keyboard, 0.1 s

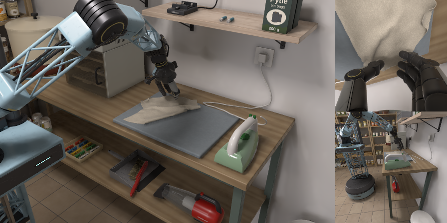R 22 686 1370, 26 92 29, -48 -13 86, 35, tips 0 -30 176, 30 28 178, 0 28 178, -30 28 178. Camera 1631, 0 50 87, 100 0 0

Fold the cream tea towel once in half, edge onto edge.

> a16 r1 s4 e3 x1
